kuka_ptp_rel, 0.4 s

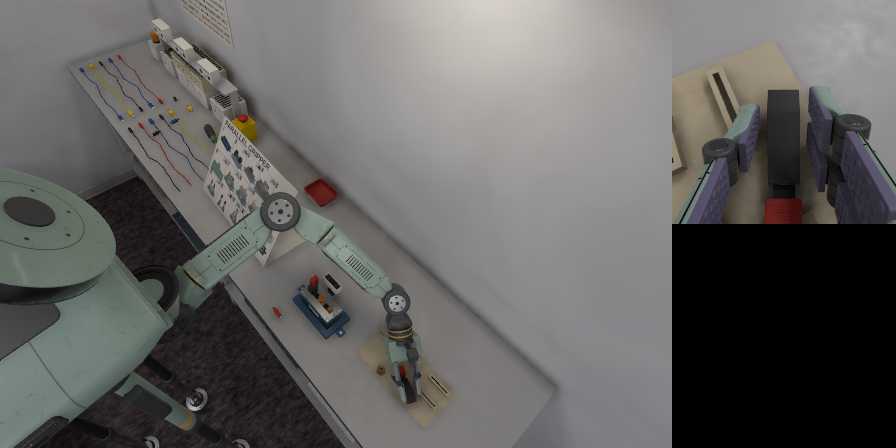R joints 3 112 119 89 10 37 79, 550 -524 34, -40 -63 -67, -84 54 0, 33. Torso joints 611. Base. Camera 215 -531 1094, 45 39 -81, 68 -73 3

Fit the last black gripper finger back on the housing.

PTP_REL {A1 0.01, A2 -0.03, A3 -0.01, A4 -0.04, A5 -0.02, A6 0.03, A7 0.05}
GRIP(0.0)
